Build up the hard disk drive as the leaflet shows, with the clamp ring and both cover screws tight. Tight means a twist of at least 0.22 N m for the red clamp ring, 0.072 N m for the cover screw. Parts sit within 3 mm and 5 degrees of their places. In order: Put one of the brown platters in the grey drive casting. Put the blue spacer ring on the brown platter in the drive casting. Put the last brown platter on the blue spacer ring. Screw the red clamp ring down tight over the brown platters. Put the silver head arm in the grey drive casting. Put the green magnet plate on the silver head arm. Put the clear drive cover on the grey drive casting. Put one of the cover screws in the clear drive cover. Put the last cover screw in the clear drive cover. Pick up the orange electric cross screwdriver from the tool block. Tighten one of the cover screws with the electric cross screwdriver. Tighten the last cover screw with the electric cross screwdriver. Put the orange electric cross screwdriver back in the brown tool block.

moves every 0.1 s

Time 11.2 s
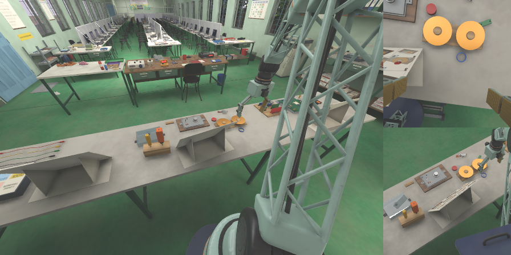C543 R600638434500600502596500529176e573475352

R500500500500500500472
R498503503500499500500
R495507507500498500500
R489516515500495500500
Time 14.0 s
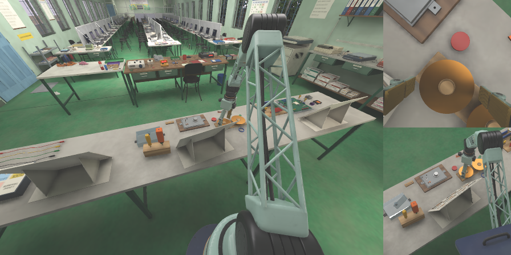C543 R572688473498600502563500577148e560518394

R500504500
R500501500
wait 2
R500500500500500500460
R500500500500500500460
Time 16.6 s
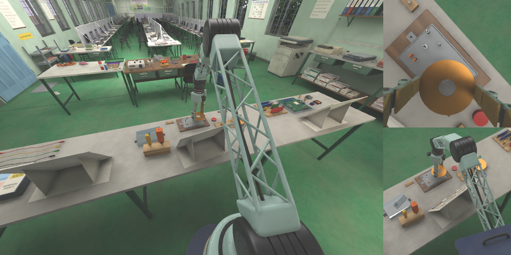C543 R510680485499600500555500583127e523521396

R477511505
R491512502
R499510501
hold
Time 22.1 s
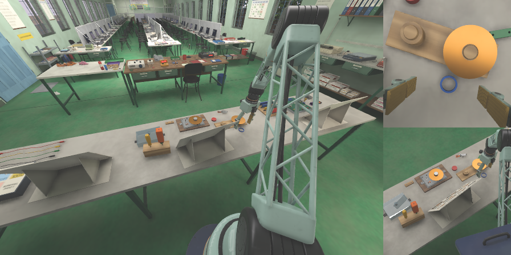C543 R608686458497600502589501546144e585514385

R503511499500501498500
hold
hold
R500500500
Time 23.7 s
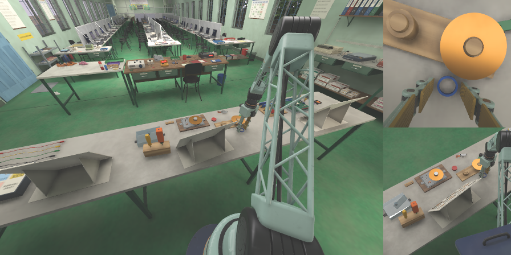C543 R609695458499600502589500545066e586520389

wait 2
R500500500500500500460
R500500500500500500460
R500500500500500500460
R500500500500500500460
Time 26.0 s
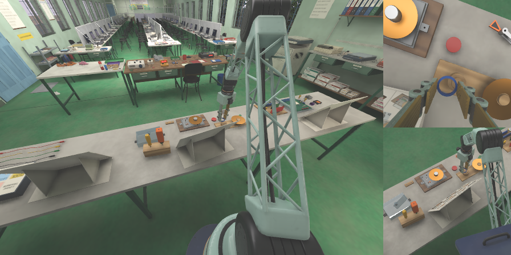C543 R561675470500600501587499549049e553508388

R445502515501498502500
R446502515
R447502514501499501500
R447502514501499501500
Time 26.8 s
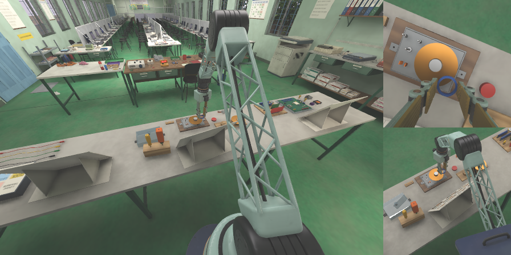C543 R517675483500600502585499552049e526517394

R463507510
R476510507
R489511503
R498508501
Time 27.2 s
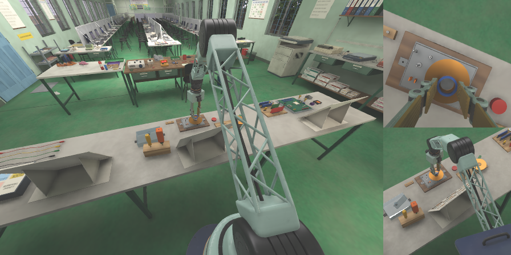C543 R506679486500600502585499553049e519522396

hold
R501502500500500501500
hold
R500500500
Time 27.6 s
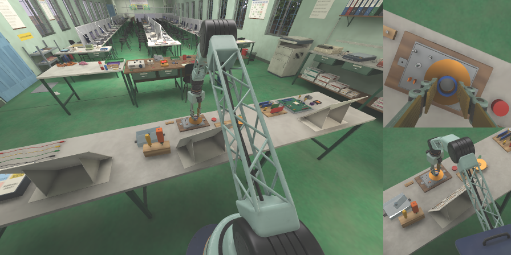C543 R506680486499600502585500553049e520522396

R500500500
R500502500
R499504500
R499506500
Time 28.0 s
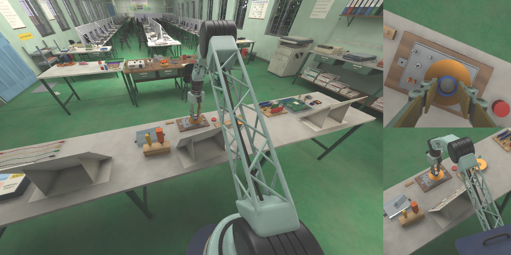C543 R506681486499600502585500553049e520523396

R500506500
R500506500
R500505500
R500505500
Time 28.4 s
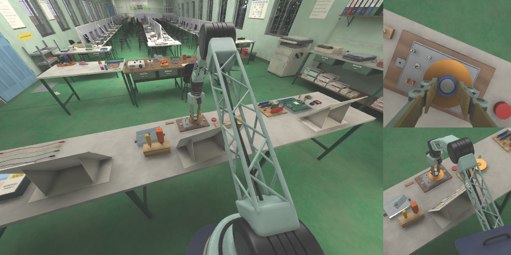C543 R506684486499600502585500553049e520524397

R500505500
R500505500
R500506500
R499506500
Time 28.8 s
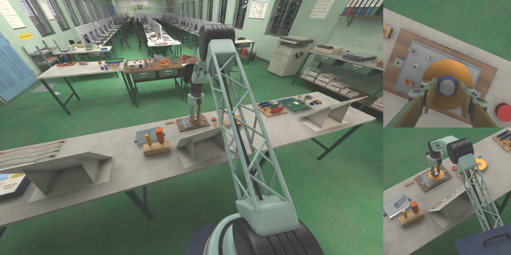C543 R506686486499600502585500553049e520526398

R499505500
hold
hold
R500500500
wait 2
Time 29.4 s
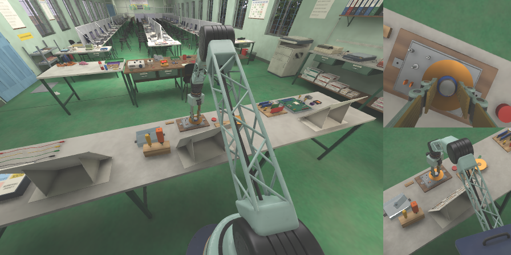C543 R506687486499600502585500553049e519526398

hold
R500500500500500500540
R500501500500500500540
R500501500500500500540
R500501500500500500540
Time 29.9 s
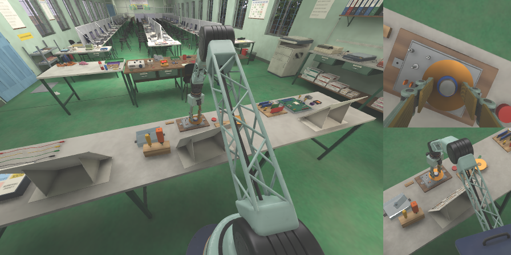C543 R506687486499600502585500553076e519526398

R500500500500500500540
R500500500500500500540
R500500500500500500540
R500500500500500500534
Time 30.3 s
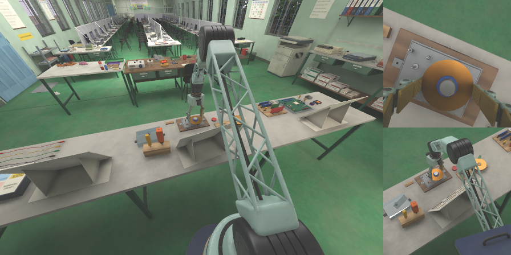C543 R506687486499600502585500553129e519526398

hold
hold
hold
R500499500
R501497500
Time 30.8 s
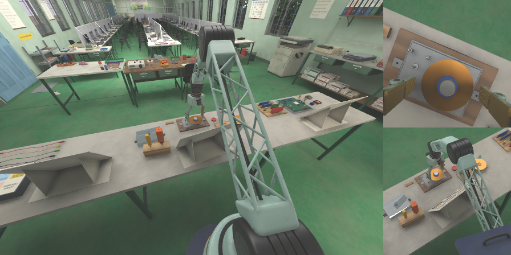C543 R506687486499600502585500553149e519526398

R503491500
R510485500500499500500
R525482500500498500500
R540485499500497500500
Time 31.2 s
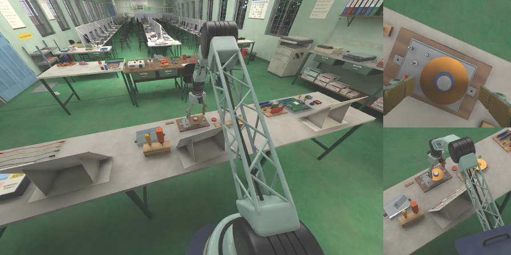C543 R510681486499600503584499554149e523522397

R551492498499496500500
R555496497499495500500
R556498498500495500500
R557498498500495500500
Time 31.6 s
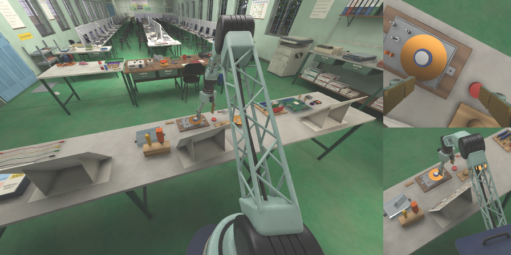C543 R532679485498600503580500560149e536519396

R557499499500494499500
R558500498499494499500
R557499498500494499500
R556500498500494499500
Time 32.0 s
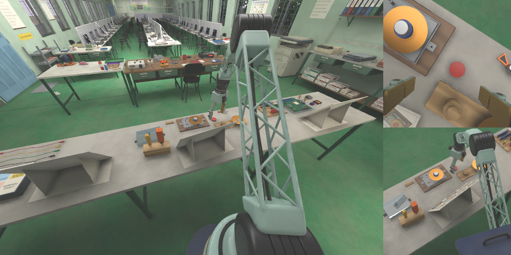C543 R556679484498600502575500567149e551518395

R556499499500495499500
R557499501500495499500
R558499501500495499500
R557499500500495498500
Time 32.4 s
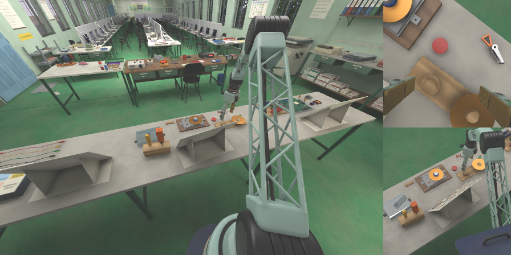C543 R580678483497600502569501573149e566520394

R555500499500495498500
R551501499500496499500
R545504500500497499500
R535507501
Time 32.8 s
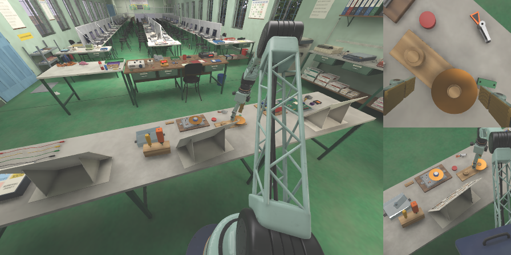C543 R602679483497600501564501577149e578524394

R519509501501499498500
R507508501
hold
R500501500500500499500
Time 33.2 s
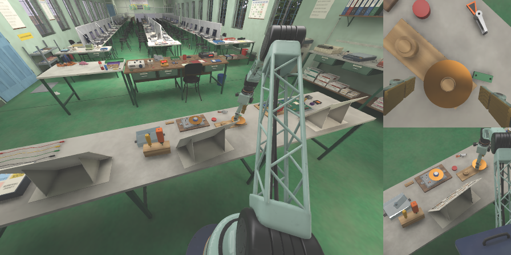C543 R607682483498600502563500577149e581526394

R500500500
hold
R499502500
R500505500
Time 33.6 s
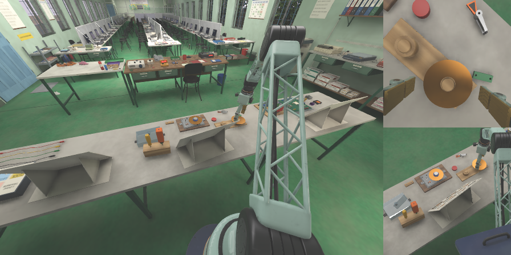C543 R607682483498600502563500577149e581526394

R501510501
R501515502
R501516501
R500512500
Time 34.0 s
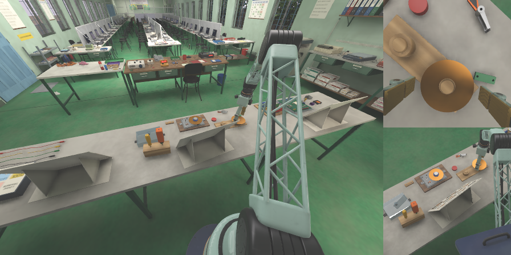C543 R607687483498600501563500577149e582530396

R500507500
R500503500
hold
hold
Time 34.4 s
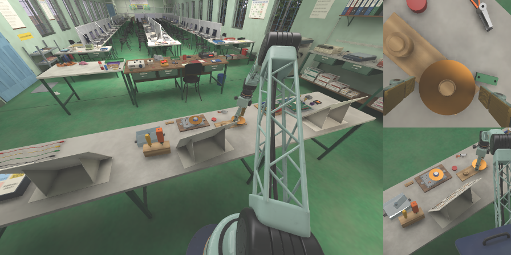C543 R607689483498600502563500577149e582531397

hold
R500500500500500500460
R500500500500500500460
R500500500500500500460
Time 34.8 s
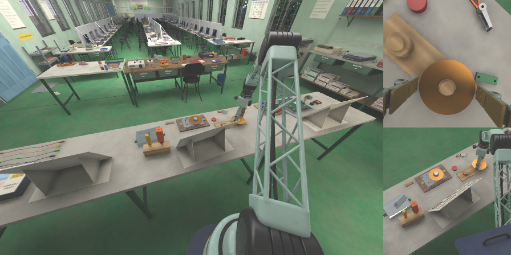C543 R607689483498600502563500577130e582531396

R500500500500500500460
R500500500500500500490
R500500500500500500490
R500497500500500500490
R500490500
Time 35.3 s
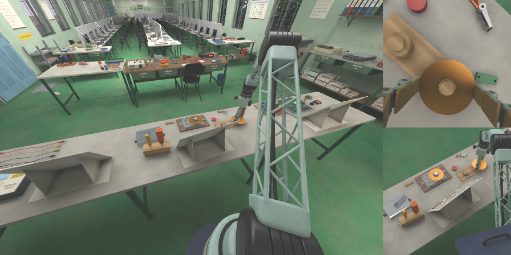C543 R607689483498600502563500577127e582531396

R497482499500499500500
R489478500500496500500
R478479501500493500500
R463485501499489500500
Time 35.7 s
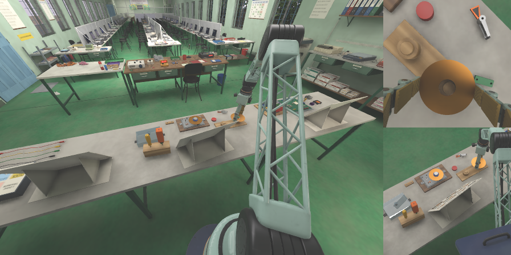C543 R603681483498600503559499581127e579525394

R452491501499486500500
R446496501499483500500
R445500501499481500500
R445501501499480501500
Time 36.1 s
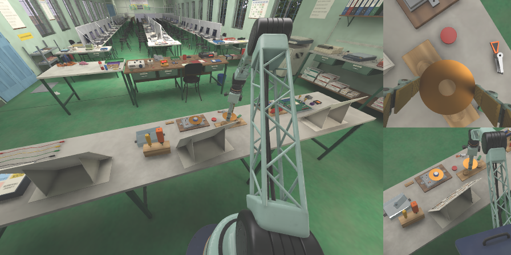C543 R582679484499600501538499592127e565521395

R445500501500479501500
R444500501500478501500
R443500500500478501500
R443500501500478501500
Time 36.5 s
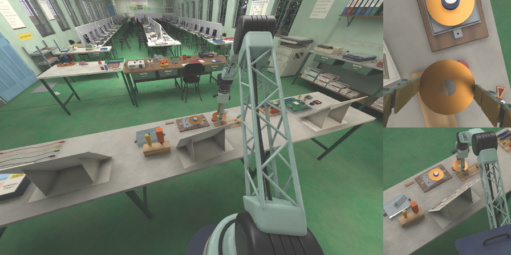C543 R559679485499600501507500600127e551519396

R443500501500479501500
R444500501500479501500
R445500500499479501500
R446499500499480502500
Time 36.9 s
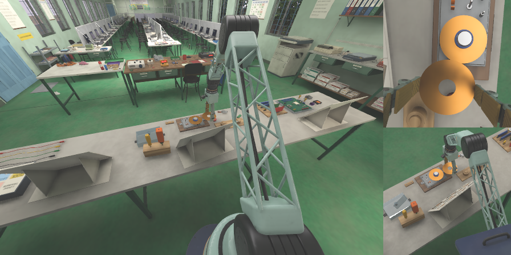C543 R536679485499600500476500597127e537519396

R447500500500482502500
R448501499500484501500
R452503499500486501500
R461506500500489501500
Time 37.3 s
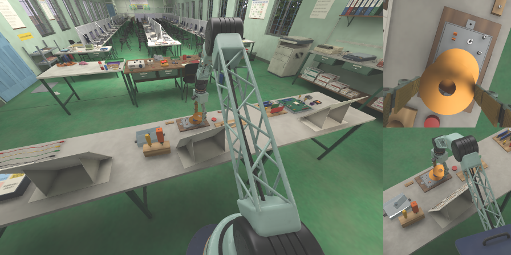C543 R514679485499600499453501588127e524521396

R473509501500493502500
R487512501501497502500
R497511500
R500506500
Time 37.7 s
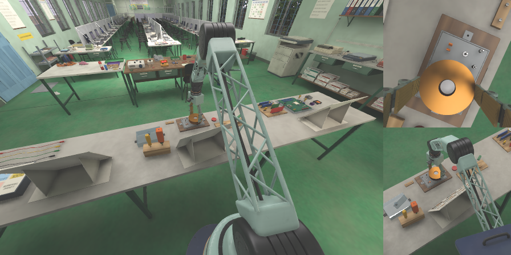C543 R507684486498600499447500585127e519524397

R500500500500500500500
R500499500
hold
R500501500
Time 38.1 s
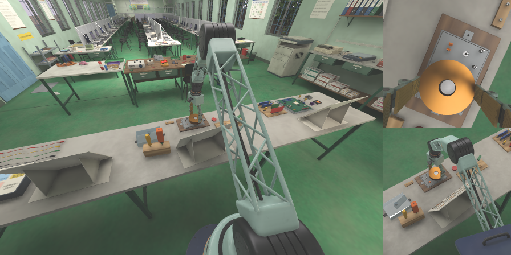C543 R507684486498600499447500585127e519524397

R500502501
R500503502
R500505502
R501506501
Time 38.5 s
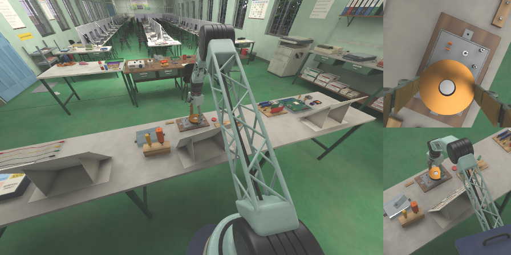C543 R507685487498600499447500585127e519526398

R501507500
R500506500
R500507500
R500506500
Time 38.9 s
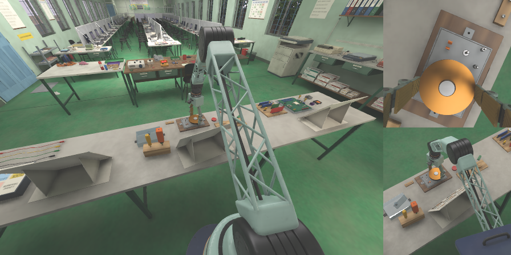C543 R507688486498600499447500585127e519527399

hold
hold
R500501501500500500517
hold
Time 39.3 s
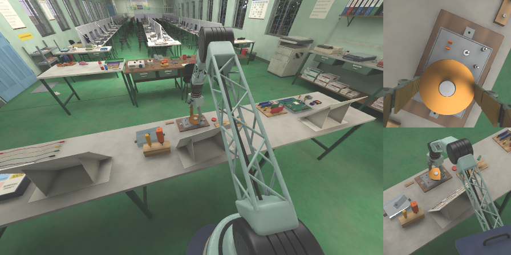C543 R507688487498600499447500585128e519527399

R500500500
R501498499
R501492500
R504487501500498500500
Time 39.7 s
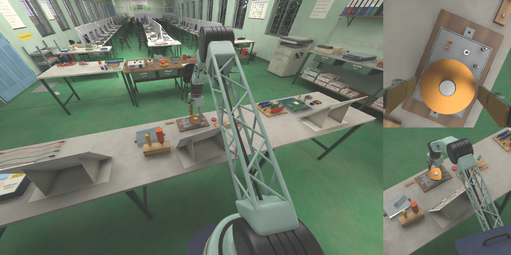C543 R507687487498600499447500585144e520527399

R516484502500495500500
R531485505500492500500
R543490508499490501500
R547495510499487501500
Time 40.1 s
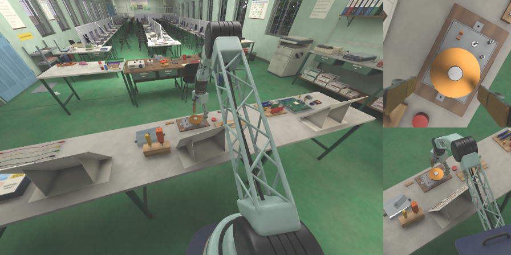C543 R519681489498600499438499579144e527523398

R550500510500486500500
R551501511500485500500
R550501511500486499500
R548502510500487499500
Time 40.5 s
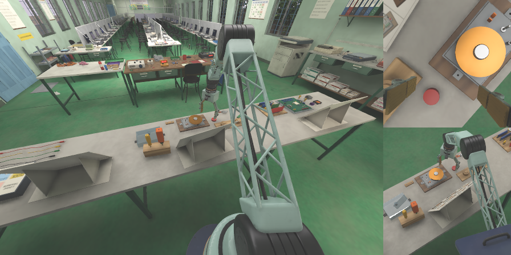C543 R540682493497600498423499564144e540526400

R541504507501491499500
R533507505501494499500
R519510503501496499500
R507508502
